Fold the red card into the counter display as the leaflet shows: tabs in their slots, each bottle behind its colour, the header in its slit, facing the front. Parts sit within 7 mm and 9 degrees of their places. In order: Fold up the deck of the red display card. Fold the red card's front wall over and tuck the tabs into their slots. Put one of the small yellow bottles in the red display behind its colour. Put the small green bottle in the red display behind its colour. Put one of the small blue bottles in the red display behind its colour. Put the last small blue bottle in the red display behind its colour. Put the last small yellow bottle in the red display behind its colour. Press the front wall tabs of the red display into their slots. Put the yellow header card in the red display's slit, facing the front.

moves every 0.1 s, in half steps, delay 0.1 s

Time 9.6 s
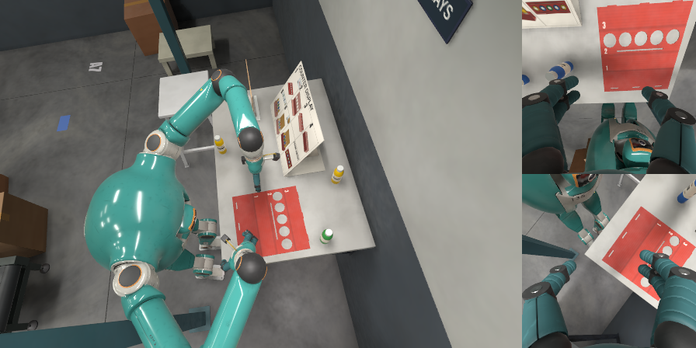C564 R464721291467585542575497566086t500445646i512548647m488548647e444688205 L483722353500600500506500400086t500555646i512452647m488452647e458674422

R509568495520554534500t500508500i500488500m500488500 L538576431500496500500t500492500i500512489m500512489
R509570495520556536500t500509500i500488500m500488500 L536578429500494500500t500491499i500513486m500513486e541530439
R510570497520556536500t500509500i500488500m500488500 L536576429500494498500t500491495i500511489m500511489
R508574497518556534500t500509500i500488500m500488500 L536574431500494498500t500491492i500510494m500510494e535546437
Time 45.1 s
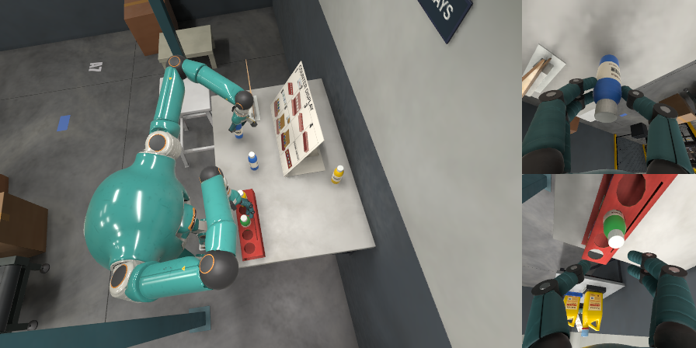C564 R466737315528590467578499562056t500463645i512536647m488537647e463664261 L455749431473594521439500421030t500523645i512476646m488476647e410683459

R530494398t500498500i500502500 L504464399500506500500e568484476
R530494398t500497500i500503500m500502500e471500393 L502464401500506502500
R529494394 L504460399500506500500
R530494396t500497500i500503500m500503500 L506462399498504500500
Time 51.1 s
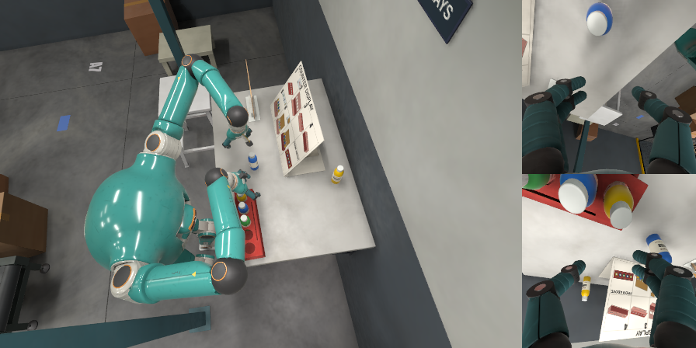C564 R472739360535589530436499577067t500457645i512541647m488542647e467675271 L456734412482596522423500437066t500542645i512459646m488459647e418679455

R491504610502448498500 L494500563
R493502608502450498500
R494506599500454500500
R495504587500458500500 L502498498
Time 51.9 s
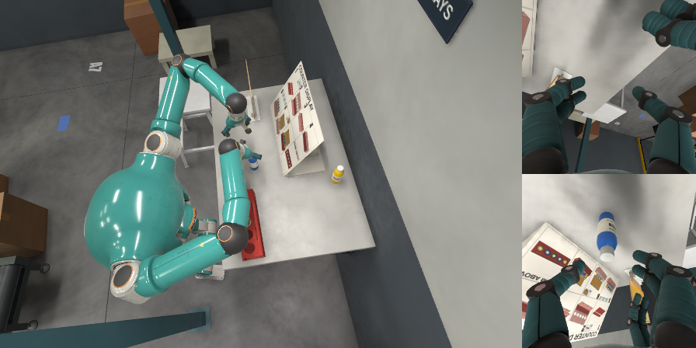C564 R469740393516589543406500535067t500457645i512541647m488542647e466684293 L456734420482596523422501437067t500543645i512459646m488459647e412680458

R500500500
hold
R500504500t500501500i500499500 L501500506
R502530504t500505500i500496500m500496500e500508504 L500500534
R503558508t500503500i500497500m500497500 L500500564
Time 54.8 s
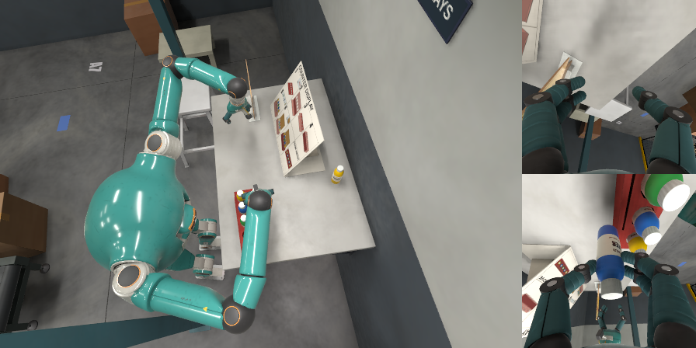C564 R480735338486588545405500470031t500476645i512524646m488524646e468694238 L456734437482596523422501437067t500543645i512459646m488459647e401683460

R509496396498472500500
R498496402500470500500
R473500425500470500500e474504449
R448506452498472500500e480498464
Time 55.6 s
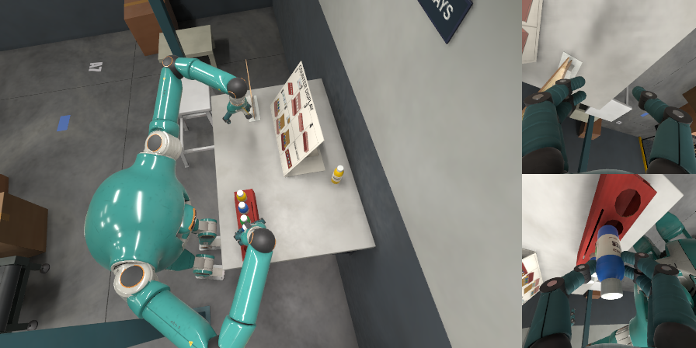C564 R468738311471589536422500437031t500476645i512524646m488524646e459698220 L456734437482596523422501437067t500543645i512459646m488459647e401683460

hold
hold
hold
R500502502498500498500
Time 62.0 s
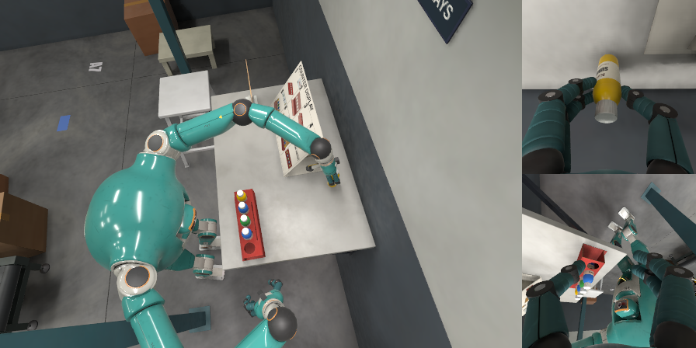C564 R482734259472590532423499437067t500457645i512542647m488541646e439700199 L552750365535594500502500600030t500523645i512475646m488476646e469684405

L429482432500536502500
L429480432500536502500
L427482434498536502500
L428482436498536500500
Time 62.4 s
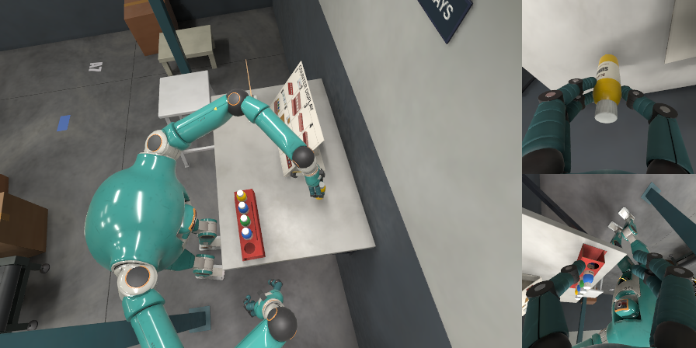C564 R482734259472590532423498437067t500457645i512542647m488541646e439700199 L536746351533594490529500596030t500523645i512475646m488476646e466679410

L430482436500536500500
L429484434500538502500
L428484436500538502500
L428484436500536500500
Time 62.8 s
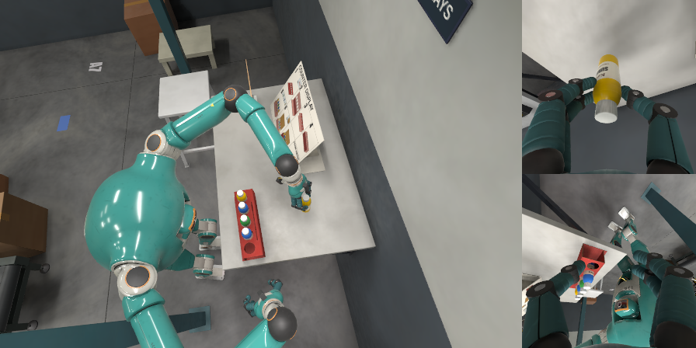C564 R482734259472590532423498437067t500457645i512542647m488541646e439700199 L521742336529594482554500584030t500523645i512475646m488476646e465675410

L427482434498536500500
L427480432498536502500e500482480
L429482432500536502500
L429484432500536500500
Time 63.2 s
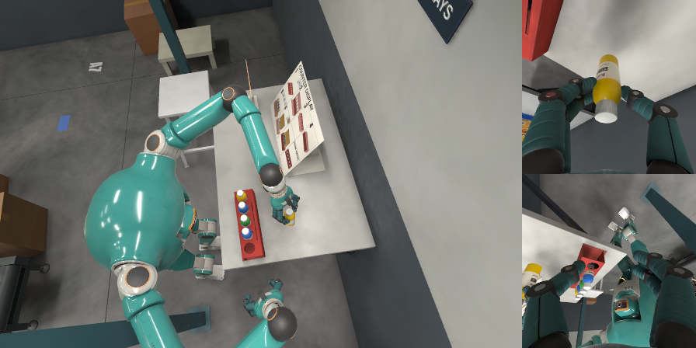C564 R482734259472590532423498437067t500457645i512542647m488541646e439700199 L505739322523594475574500567030t500523645i512475646m488476646e465672406

L427482432500538500500
L426484435500536500500
L422486439500536502500
L419488445500536502500
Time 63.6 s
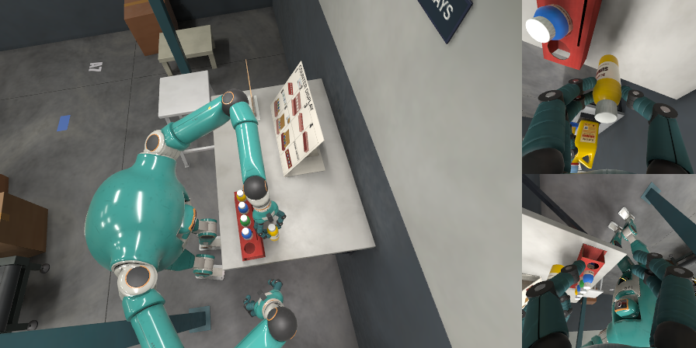C564 R482734259472590532423498437067t500457645i512542647m488541646e439700199 L488735307515594470590500544030t500523645i512475646m488476646e466670398

L418492460498536500500
L420500471498536500500
L436512484500528500500e503500488
L455520491500518500500e503502490
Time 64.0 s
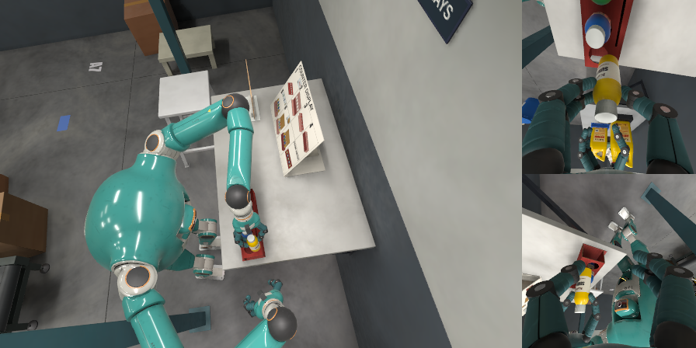C564 R482734259472590532423498437067t500457645i512542647m488541646e439700199 L472736301507594467598500520030t500523645i512475646m488476646e467670394

L475516495500510500500e501500494
L494510499
L500504500500500502500
hold
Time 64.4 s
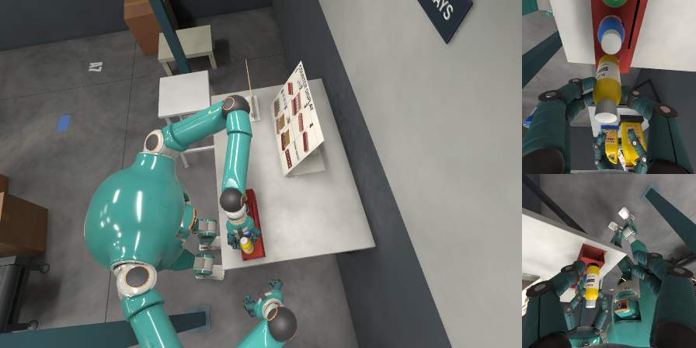C564 R482734259472590532423498437067t500457645i512542647m488541646e439700199 L469738300506594466599500516030t500523645i512475646m488476646e467670393

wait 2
L502502502
L504506502504500502500
L504510502506500501500
L502510500
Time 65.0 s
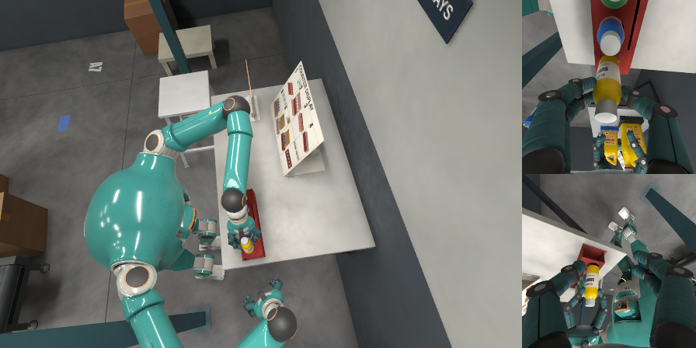C564 R482734259472590532423498437067t500457645i512542647m488541646e439700199 L469739300505595468599501516030t500523645i512475646m488476646e468671392

L502510500
L500510500
L500510502
hold
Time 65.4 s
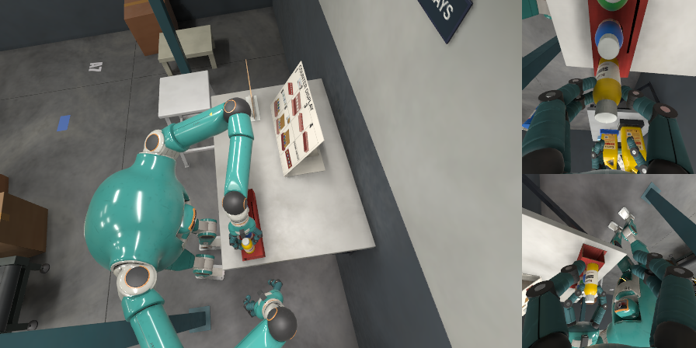C564 R482734259472590532423498437067t500457645i512542647m488541646e439700199 L469742300505595469599500516030t500523645i512475646m488476646e468672392

L500500500
hold
hold
L502536500t500481493i500516496m500515496
L502570500t500484494i500514496m500513496
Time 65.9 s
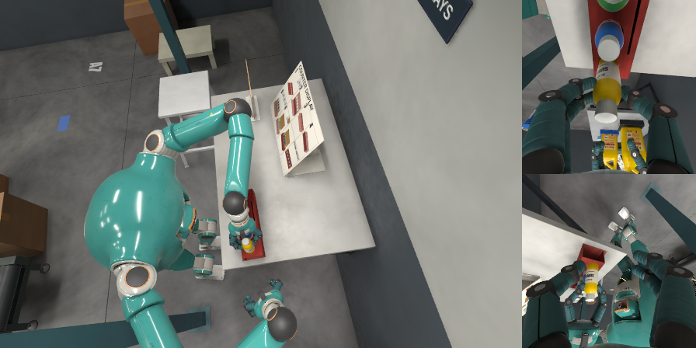C564 R482734259472590532423498437067t500457645i512542647m488541646e439700199 L469742300505595469599500516030t500523645i512475646m488476646e469673391

R500502500 L502568500t500486495i500512497m500511497
R499504504500502502500t500496500i500504500m500504500 L502542500t500490497i500509498m500508498
R495520523501512510500t500488500i500513500m500513500 L500522500t500497499i500503499m500503499
R491538543504524518500t500480500i500520500m500521500 Lt500501500i500499500m500499500
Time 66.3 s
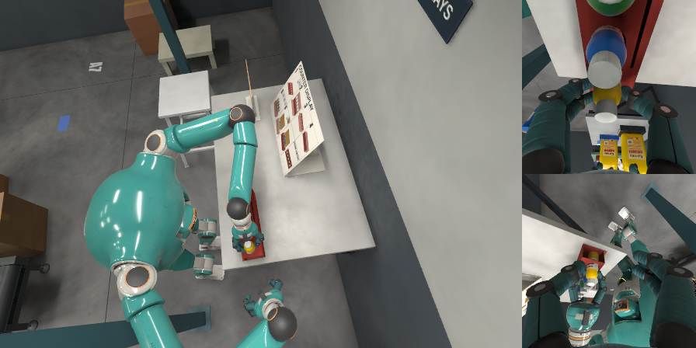C564 R482735260471590533422498438071t500455645i512543647m488543647e440701200 L470755300505595469599500516031t500524645i512475647m488476647e471679390

R488548552505530522500t500482500i500518500m500518500 Lt500502500i500498500m500498500
R488548554505530522500t500488500 L500494502t500503500i500496500m500497500
R490548554505528522500 L498468504t500504500i500495500m500496500
R491548556505528522500m500502500 L499438506t500505500m500496500
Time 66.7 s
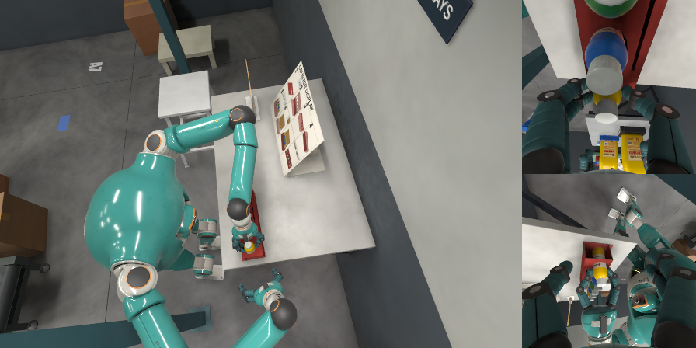C564 R479745272465584543411486456109t500436646i512562647m488562647e442707201 L470754300505595469599500516037t500527645i512472647m488473647e470678391

R490546554506530519500 L499414512t500508500i500493500m500492500
R490546552506530519500e502526504 L499402522t500501500i500501500m500501500e475450527
R490546550505530522500e502522504 L499402540502500502500m500502500
R490546548504528520500 L497412557504502501500t500496500i500504500m500505500
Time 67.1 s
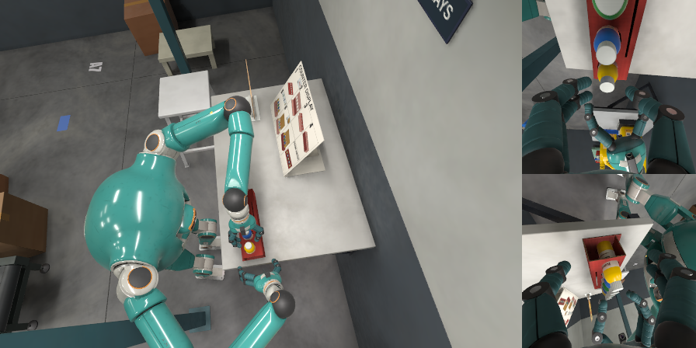C564 R477755283463576554407473475112t500435646i512563647m488564647e443713203 L470735304505595469599500516047t500532645i512468647m488469647e465668398

R487544544503518512500 L496422569t500495500i500505500m500505500
R485542538 L497428573t500495500i500505500m500505500
R482540532 L498448581502500500500t500495500i500505500m500505500
R481536528t500506500i500497500m500496500 L497466591504500502500t500495500i500505500m500505500
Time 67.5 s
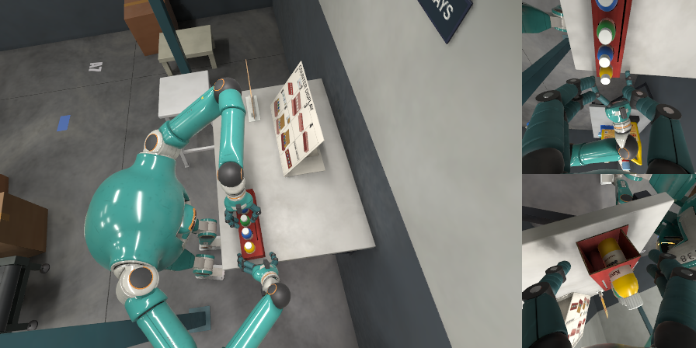C564 R474764293464572559407466484112t500435646i512563647m488564647e444720204 L469719319504595470599500516035t500527645i512474647m488474647e458664413

R490522517500500500500i500496500 L496482599504500502500t500499500i500501500m500501500
Rt500510500i500492500m500492500 L495494605504502502500t500496499i500503499m500504499e446512587
Rt500505500i500501500m500499500 L495500607t500498500i500503500m500502500e438514586
R502500500t500502501i500498501m500497501 L495500609504500500500t500497499m500503499
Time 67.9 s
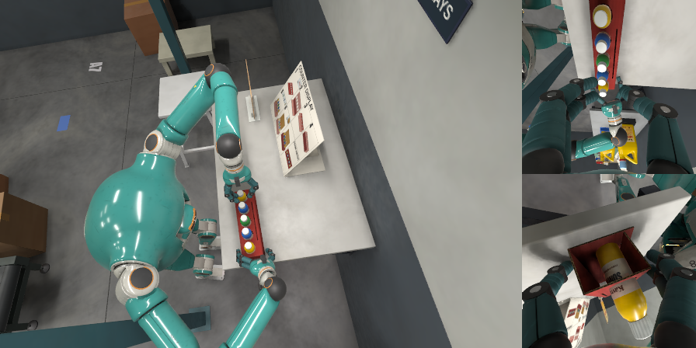C564 R472768296464572559407466484099t500442646i512558647m488558647e445721205 L468715342504596473599500515028t500523645i512477646m488478646e446667432

R504500502t500504501i500496501m500495501 L497500609504500500500t500495499i500504499m500504499
R504500501t500506501i500492501m500493501 L497500607t500500501i500501500m500499500
R504500502t500501499i500495499m500497499 L497500607504502502500m500499501
R502500500t500500499i500499499m500503499 L495500609i500499501m500498501
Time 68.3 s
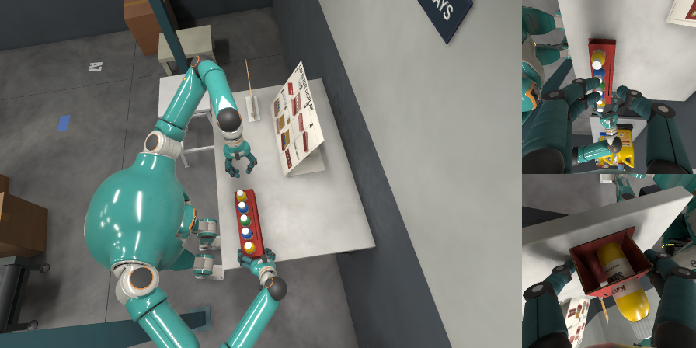C564 R473768296463572559407466484090t500447647i512554648m488555647e445722206 L467715365504596474599500515023t500520645i512480646m488480646e430673448

Rt500500499i500498499 L497500609504500502500
L497500611504500501500
Rt500499500i500499500m500498500 L497500611
Rt500503500i500497500m500494500 L497500609504500500500
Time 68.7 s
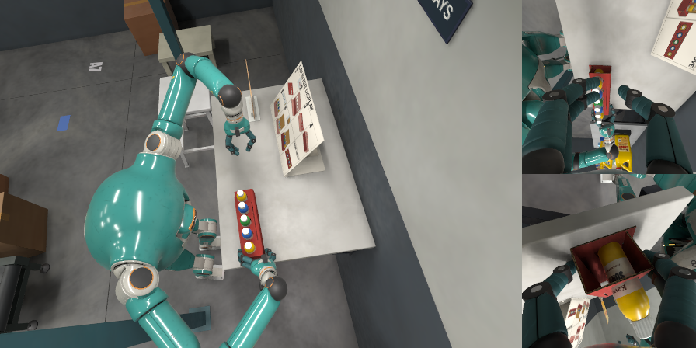C564 R473768296464572559407466484091t500447646i512552647m488558647e445722206 L466715389503597476599500514025t500522646i512479647m488479647e413678457

Rt500502500i500499500m500495500 L497500609504500500500
Rt500499500i500500499m500499500 L497500609504502502500
Rt500502500i500498500m500498500 L497500609504502501500
Rt500506500i500495500m500495501 L497500605e461514507
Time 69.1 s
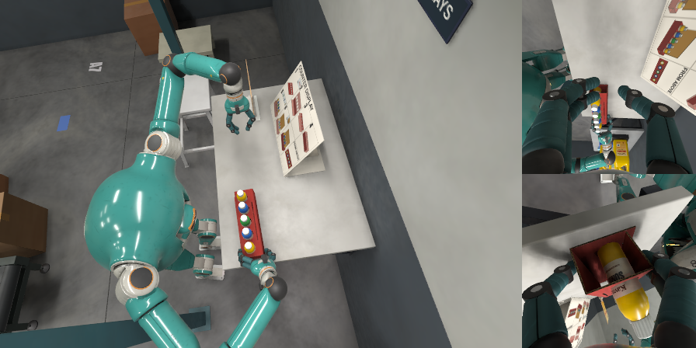C564 R473768296464572559407466484089t500447646i512551646m488555646e445722206 L465715413503597478599500513025t500522646i512479647m488479647e400681460

Rt500509500i500494501m500493501 L495500607504500500500e466516506
L495500607504500500500
Rt500509500i500494500m500491500 L495500609504500501500
L497500609504500502500
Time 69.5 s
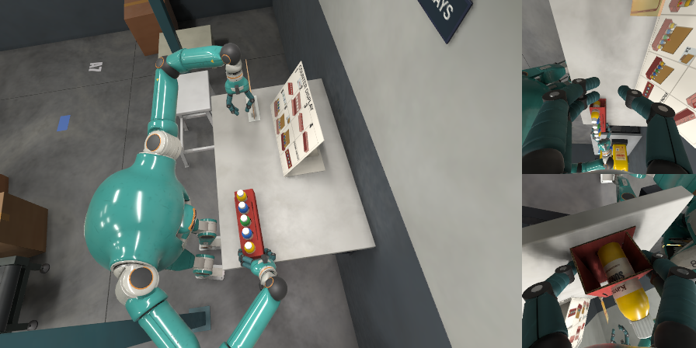C564 R473768296464572559407466484085t500449646i512548647m488555647e445722206 L464715437503598479599500513025t500522646i512479647m488479647e393684461

Ri500494500 L497500609504502500500
Rt500508500i500495500m500493501 L495498607504502500500
Rt500505500m500497500 L494498601504500500500
Rt500503500i500497500m500499500 L497500589504500500500
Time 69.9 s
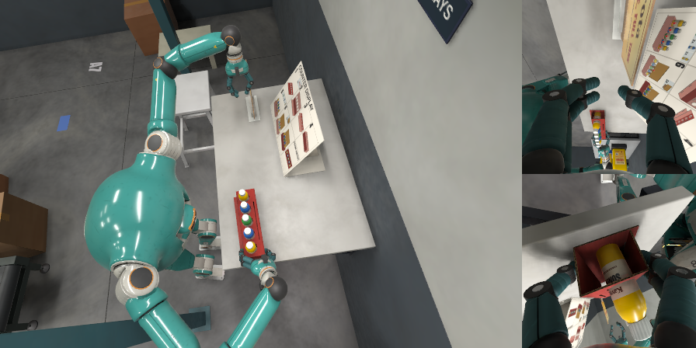C564 R473768296464572559407466485080t500452646i512547647m488550647e445722206 L463715460502598481599500512025t500522646i512479647m488479647e393683461

Rt500502500i500498500m500500499 L499500559504500500500
Rt500501500i500499500m500501500 L502500530
hold
Rt500501500 L500500502
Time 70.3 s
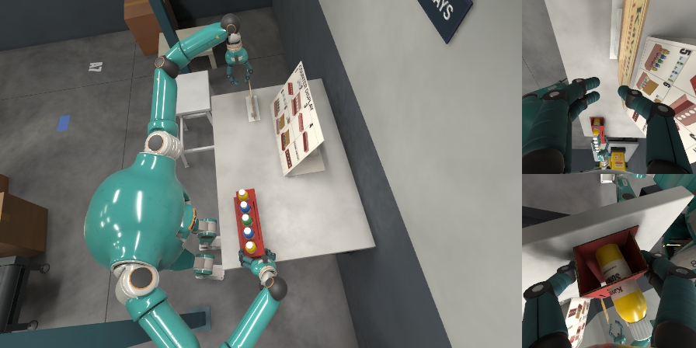C564 R473768296464572559407466485081t500451645i512547647m488551646e445722206 L462715472502598482599500512025t500522646i512479647m488479647e394683460

Ri500499500
Rt500501500i500500499
Rt500501500i500501500 L506502499
Rt500501500i500499500 L532512494
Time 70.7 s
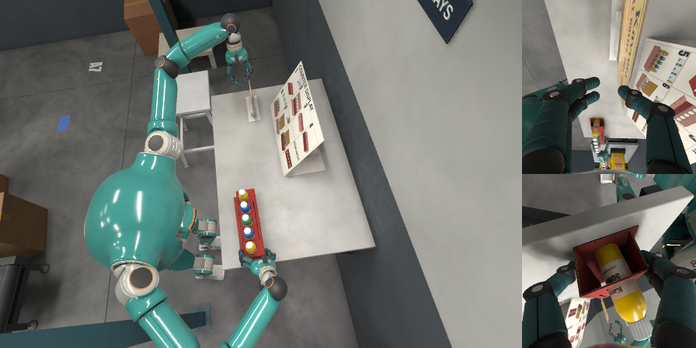C564 R473768296464572559407466484082t500450645i512547646m488551647e445722206 L463715472502598482599500512025t500522646i512479647m488479647e394683460

Rt500499500i500500501m500501500 L555524491500498500500t500495500i500505500m500504500
Rt500498500i500502500m500503500 L543548493t500494500m500505500
Rt500499500i500501500m500501500 L518570496t500494500i500506500m500505500
R501494496t500498500i500502500m500502500 L502584500t500494500i500506500m500505500
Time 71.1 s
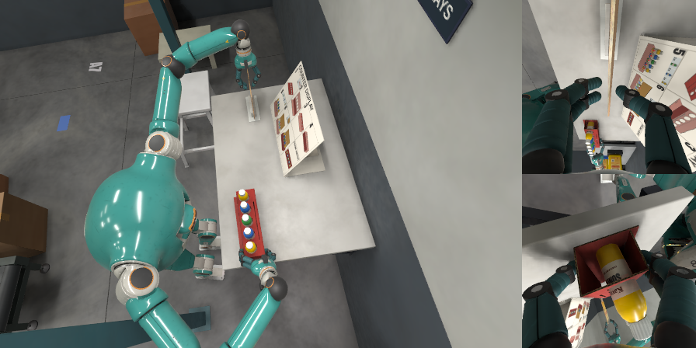C564 R473768296463572559407466484085t500449645i512549647m488553647e445722206 L471725470502598483599500513016t500517646i512484647m488483647e399682460

R505486489t500493500i500508500m500506500 L500580500i500506500m500505500e488510503
R517466472t500488500i500513500m500511500 L502554500t500498499i500501499m500501499e494510503
R526446452t500497500i500504500m500501500 L502524500t500492497i500506498m500506498
R526436434t500497500i500503500m500501500 Lt500496500i500504500m500504500
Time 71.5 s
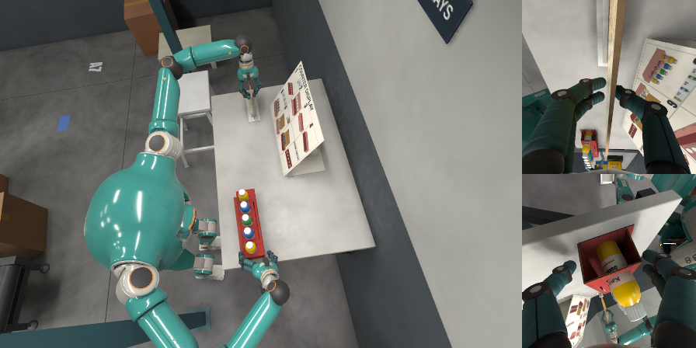C564 R477761290464572559407466485101t500440646i512558647m488560647e444718204 L471737470502598482599500513007t500512645i512488646m488487646e398684461

R521438425t500506500i500496500m500496500e477456477 Lt500496501
R514440418t500504500i500496500m500495500 L500500500t500503501i500498501m500503501
R510440414t500506500i500492500m500491500 Li500498500m500504500
R507444412t500502500i500496500m500495500 Lm500505500
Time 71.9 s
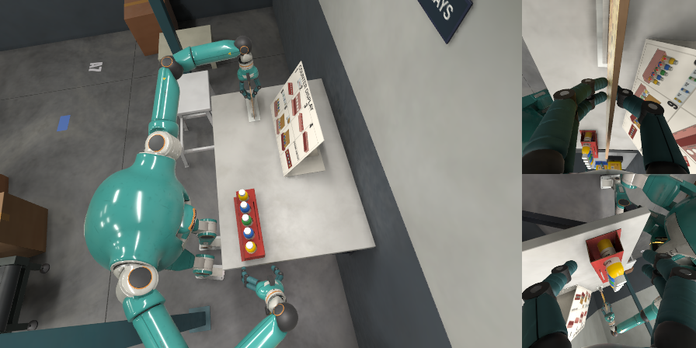C564 R480748272464572559407466485090t500446646i512553647m488554647e438709198 L471738470503598482599500513003t500511646i512489647m488491647e398684461

R507442410t500505500i500493500m500493500 L500498500t500496499i500503499m500502499
R507442412t500508500e474464485 L500488500t500484493i500513495m500510495
R506448419t500509500m500495500 L500474500t500474486i500521490m500518490
R502470449t500507500i500495500m500495500 L500446500t500472482i500522488m500523487
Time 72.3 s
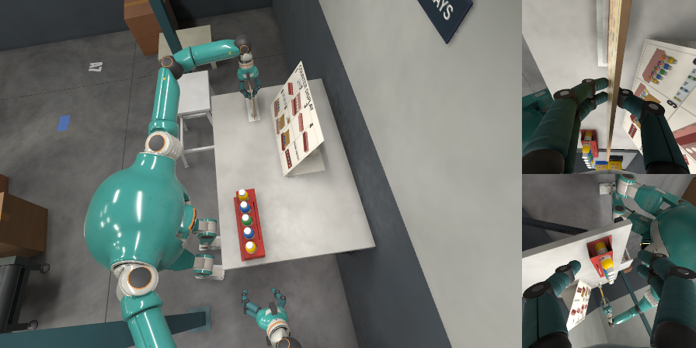C564 R481735253464572559407466485077t500453646i512547647m488547647e432702195 L471735470503598482599500513000t500508645i512493646m488493646e398683461

R500490484t500499500i500495500m500495500 L501424492
Rt500499500 L505442455
Rt500500499m500497500 L508470416498500502500i500521489
Rt500503500 L507484396t500474484
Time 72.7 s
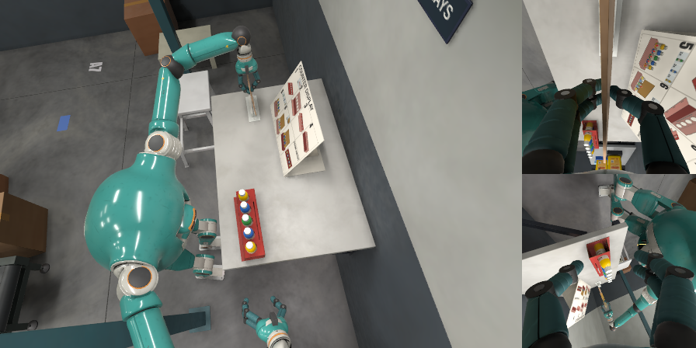C564 R481734251464572559407466484071t500454646i512543647m488543647e432702195 L472723461502598482599500513000t500507644i512493645m488493646e399682460

Rt500506500i500494500m500494500 L507486392
Rt500501500i500499500m500499500 L507486394498498500500
L509486396496498500500
Rt500499500i500502500m500502500 L509484396
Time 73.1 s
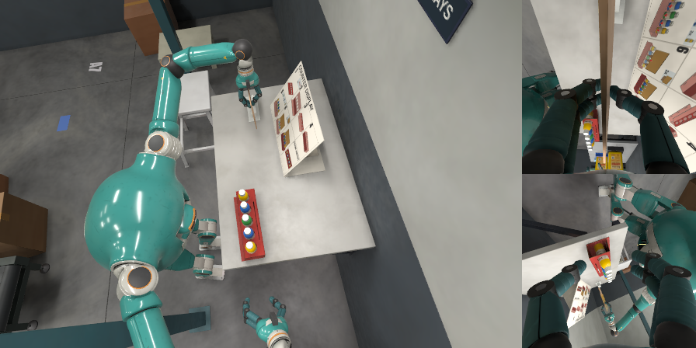C564 R481734251463572559407466484066t500457645i512540647m488540647e432702195 L474720438502598482599501514000t500507644i512493645m488493646e401681460

L509484396496500502500
L507484396
L509486394
L509486394496500500500e550486484
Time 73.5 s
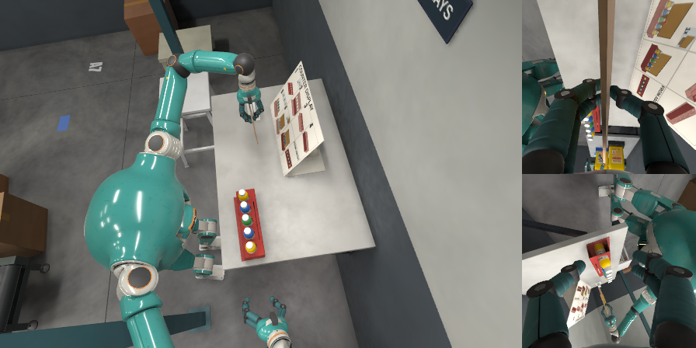C564 R481734251463572559407466484067t500457645i512541647m488541647e432702195 L476717415501598480599502514000t500507644i512493645m488493646e410680458

L507488396e552480480
L507488396
L507492394498500502500
L507494392496500500500
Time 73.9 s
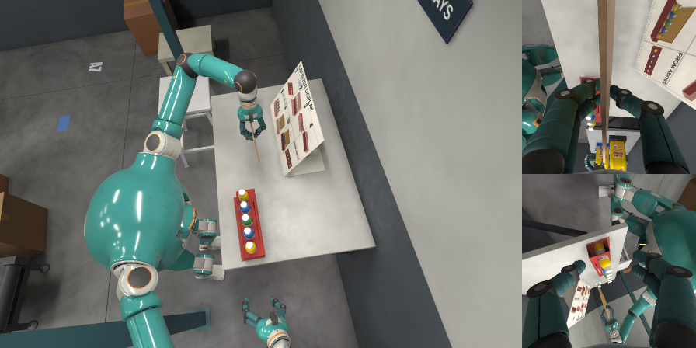C564 R481734251463572559407466484067t500457645i512541647m488541647e432702195 L477714392500598479599503514000t500507644i512493645m488493646e423676453

L505496393496500500500
L503500393i500522488e561478456
L503502395e560476450
L503504395496498500500e560480446
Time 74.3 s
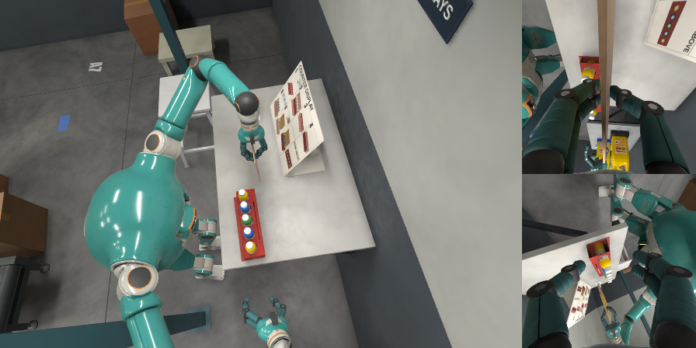C564 R481734251463572559407466484067t500457645i512541647m488541647e432702195 L478714369500598478599503514000t500507644i512493645m488493646e437671443

L503504395e559482440
L503504395
L503502395498500500500
L503502393496500500500
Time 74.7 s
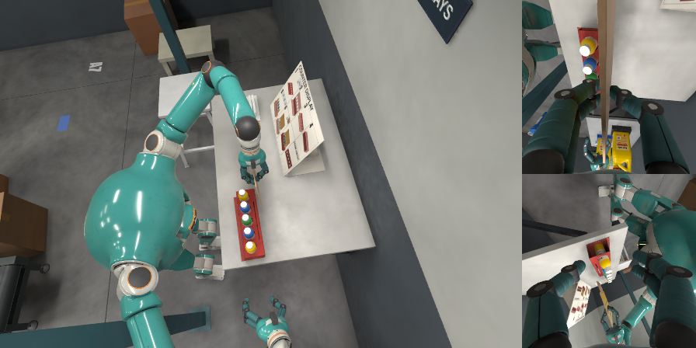C564 R481734251463572559407466484067t500457645i512541647m488541647e432702195 L479715346500597476599504515000t500507644i512493645m488493646e450667428

L503504393
L503504395e542486414
L504502397496500500500e534486413
L504502405
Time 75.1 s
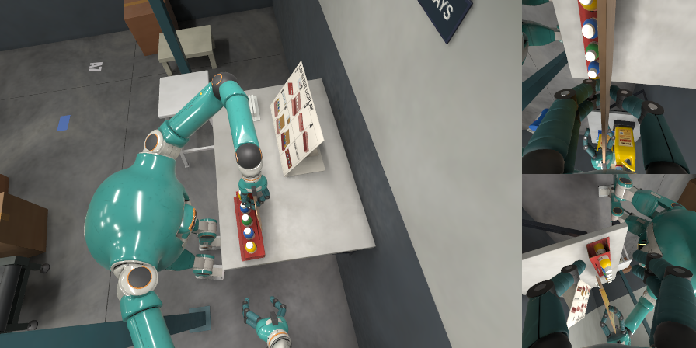C564 R482734251463572559407466484067t500457645i512541647m488541647e432702195 L480716323499597475599505515000t500507644i512493645m488493646e460665409

L502506417
L497510444498500500500
L494514470
L495510491
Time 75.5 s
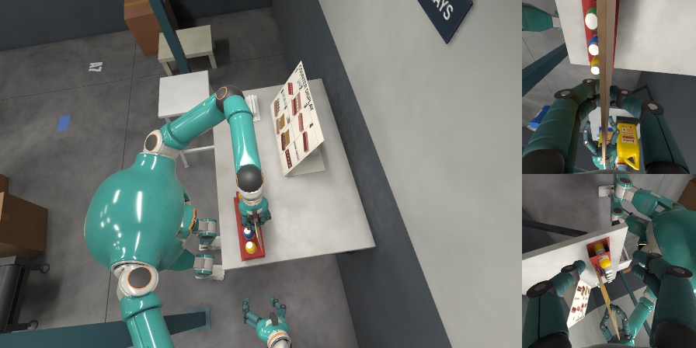C564 R481734251463572559407466484067t500457645i512541647m488541647e432702195 L479718310498597474599506515000t500507644i512493645m488493646e464665398

hold
hold
hold
L502508502504502500500
L502514504508504501500
